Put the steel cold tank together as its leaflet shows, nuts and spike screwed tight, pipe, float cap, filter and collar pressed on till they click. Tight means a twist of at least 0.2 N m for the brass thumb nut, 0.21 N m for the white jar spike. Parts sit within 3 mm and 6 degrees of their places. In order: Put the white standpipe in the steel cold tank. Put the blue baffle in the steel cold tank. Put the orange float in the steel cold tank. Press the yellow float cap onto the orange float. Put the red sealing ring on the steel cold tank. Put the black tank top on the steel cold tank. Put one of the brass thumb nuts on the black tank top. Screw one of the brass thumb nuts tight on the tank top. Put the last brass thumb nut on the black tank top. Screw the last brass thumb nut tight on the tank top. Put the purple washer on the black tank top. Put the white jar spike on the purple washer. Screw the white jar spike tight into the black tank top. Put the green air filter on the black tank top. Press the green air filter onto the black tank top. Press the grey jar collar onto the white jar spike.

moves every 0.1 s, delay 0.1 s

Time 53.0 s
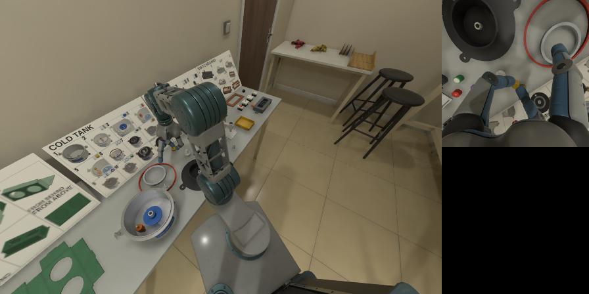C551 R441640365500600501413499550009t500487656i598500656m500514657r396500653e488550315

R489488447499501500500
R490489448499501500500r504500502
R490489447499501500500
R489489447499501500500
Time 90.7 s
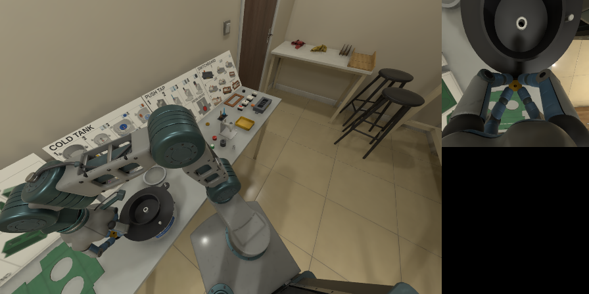C551 R413636271499600500497500400021t500480657i520500656m500519657r481500657e478553299

R502500501500558500500i487498494r514498493
R502500501500558499500i487498494r515498493
R502500501500558499500i487498494r515498493
R502500501500558499500i487498494r515498493
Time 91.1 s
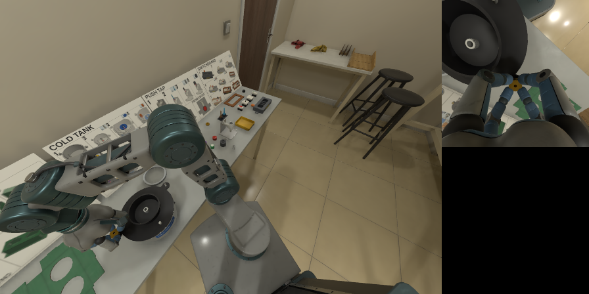C551 R413636271500600500424500435021t500480656i520500656m500520657r481500657e478552298

R502500501500558500500i487498494r515498493
R502500500500558500500i487498494r514498493
R502500500500558500500i487498494r514498493
R501500500499558499500i487498494r514498493
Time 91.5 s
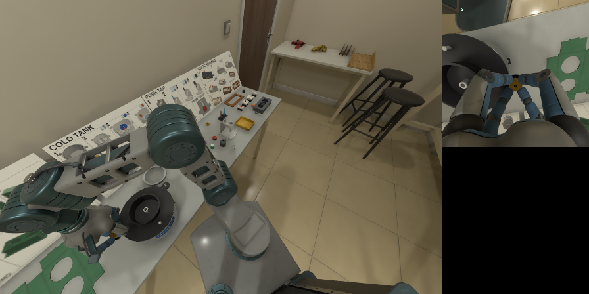C551 R413636271499600500401499512021t500480656i521500657m500520657r481500657e478551298

R501500500499558500500i487498494r514498493
R501500500500558500500i487498494r514498493
R501500500500558500500i487498494r514498493e500502501
R501500500500557500500i486498494r514498493
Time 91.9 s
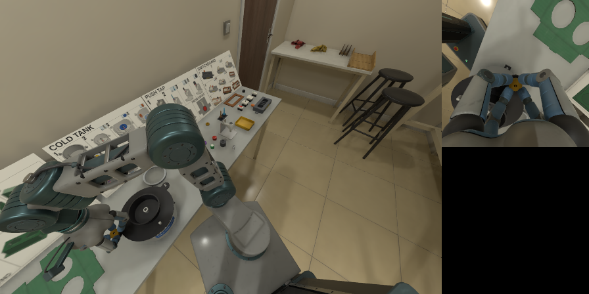C551 R413636271499600500434500575021t500480656i521500657m500520657r481500657e478551297

R501500500500557500500i487498494r514498493
R501500500500558500500t500508497i486498493r514498493
R501500500499557500500i486498493r514498493
R501500500499557500500i486498493r514498493
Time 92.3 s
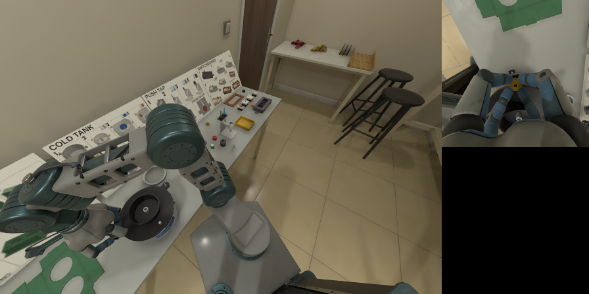C551 R413636271500600500521500598021t500480656i521500657m500520657r481500657e478551297

R500500500500557500500i486498493r514498493
R500500500500554500500i486498494m500487494r514498493
R500500500500535500500i486498494r514498493
Ri486498494r514498493
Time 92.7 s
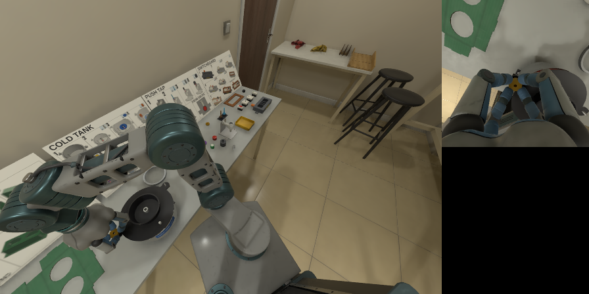C551 R413636271500600500583501556021t500479657i521500657m500519657r481500657e478550297

Ri486498494r514498493
Ri486498493r514498493
Ri486498493r514498493
R501500501500498500500t500504498i493499497m500493497r507499497
R501500501500495500500t500499500i500500501m500499500r501500500
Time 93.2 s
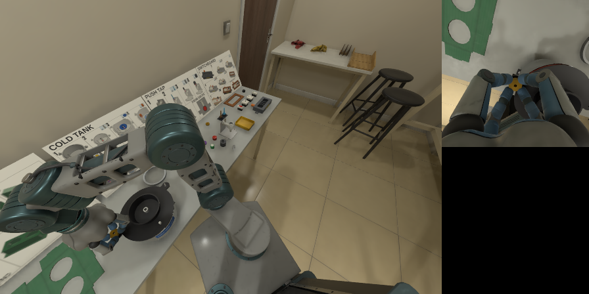C551 R413636271500600500585500552021t500480657i521500657m500519657r481500657e478550296

R501500501500481500500t500498500i502500500m500502500r498500500
R500500500500462500500t500497500i504500500m500504500r496500500
R500500500500448500500
R500500500500443500500
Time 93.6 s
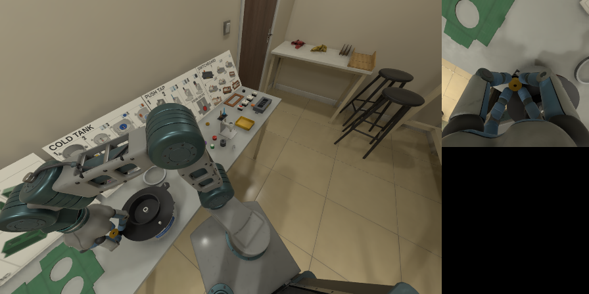C551 R413636271500600500560500580027t500476657i524500657m500522657r478500657e478550297

R501500500500442500500m500502500r498500500
R500500500500442500500t500499500i501500500m500502500r498500500
R500500500500442500500
R500500501500442500500m500502500
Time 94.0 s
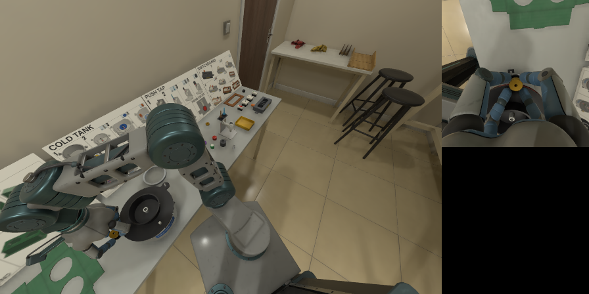C551 R413636271500600500481500598030t500475657i525500657m500525657r475500657e478551297

R500500501500442500500t500499500r499500500
R499500500500443500500
R499500499500443500500
R500500500500442500500
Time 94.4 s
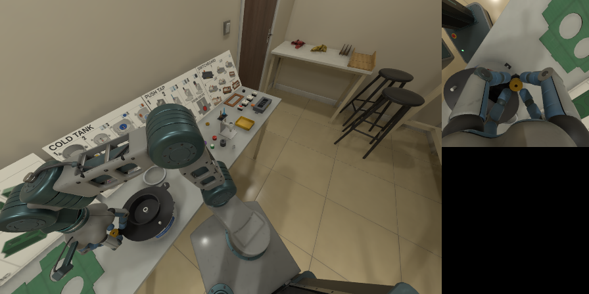C551 R413636271500600500415500552033t500474657i526500657m500526657r474500657e478551298

R501500500500442500500
R501500500500443500500
R500501499500443500500
R500500500500442500500
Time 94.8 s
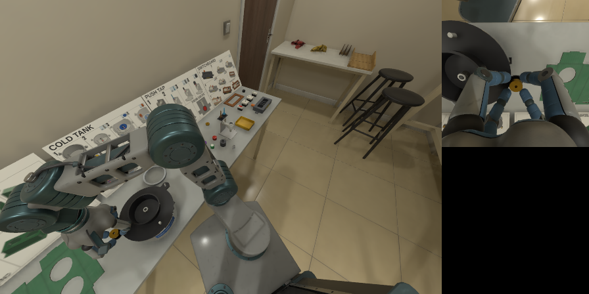C551 R413636271500600500404500472033t500474657i526500657m500526657r474500657e478552298

R500500500500442500500
R500499500500442500500
R500500500500443500500
R501500500500443500500
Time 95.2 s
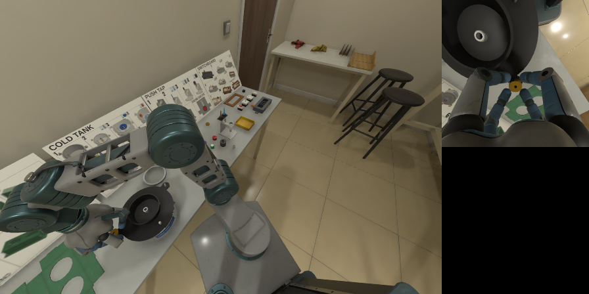C551 R413636271500600500447500415033t500474657i526500657m500526657r474500657e478552298

R501500500500442501500
R500500500500442501500
R500500500500442500500
R500500500501443500500
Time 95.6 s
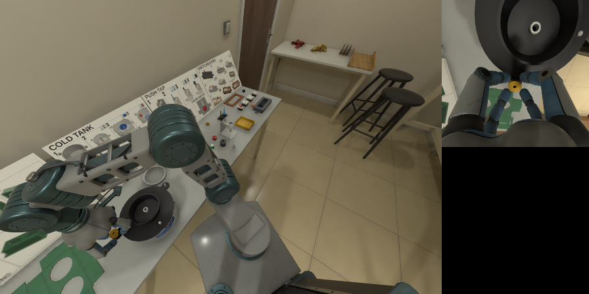C551 R413636271500600500537500407033t500474657i526500657m500526657r474500657e478552298

R500500500500443500500
R501500500500442500500
R500500500500442500500
R500500500500443501500
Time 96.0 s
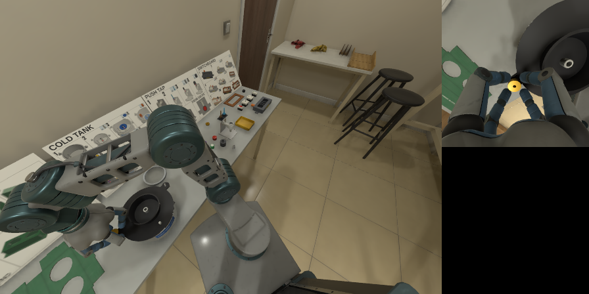C551 R414636271501600500594499465033t500474657i526500657m500526657r474500657e478553298

R500500500500455501500
R500500500500477500500
R500500500
hold
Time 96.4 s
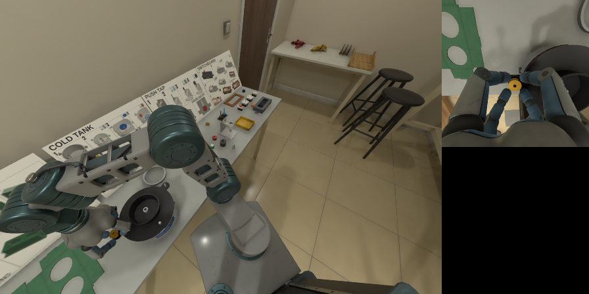C551 R413636271500600500599500516033t500474657i526500657m500526657r474500657e478553298

hold
R500500500500502500500t500504500i495500500m500496500r504500500
R500500500500504500500
R500500500500507500500r504500500
